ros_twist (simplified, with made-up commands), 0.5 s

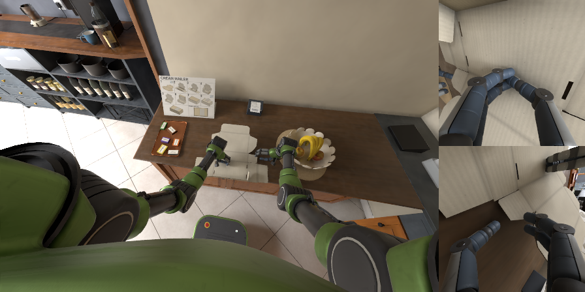R 594 -173 40, 9 71 -70, 9 70 71, 40, tips 0 -29 146, 12 28 146, -12 28 147. L 519 39 15, 0 -50 -86, 1 86 -50, 0, tips 0 -2 142, 12 -4 145, -12 -4 146. Base. Camera 98 11 939, 50 9 -86, 18 -98 0

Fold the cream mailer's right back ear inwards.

right_twist: {linear: {x: -0.034, y: 0.064, z: 0.043}, angular: {x: 0.00, y: 0.00, z: 0.00}}
right_gripper: {position: 0.039}
right_thumb: {thumb_x: 0.000, thumb_y: 0.000, thumb_z: 0.000}
right_index: {index_x: 0.000, index_y: 0.000, index_z: 0.000}
right_middle: {middle_x: 0.000, middle_y: 0.000, middle_z: 0.000}
left_twist: {linear: {x: 0.000, y: 0.000, z: 0.000}, angular: {x: 0.00, y: 0.00, z: 0.00}}
left_gripper: {position: 0.000}
left_thumb: {thumb_x: 0.000, thumb_y: 0.000, thumb_z: 0.000}
left_index: {index_x: 0.000, index_y: 0.000, index_z: 0.000}
left_middle: {middle_x: 0.000, middle_y: 0.000, middle_z: 0.000}
cmd_vel: {linear: {x: 0.000, y: 0.000}, angular: {z: 0.000}}
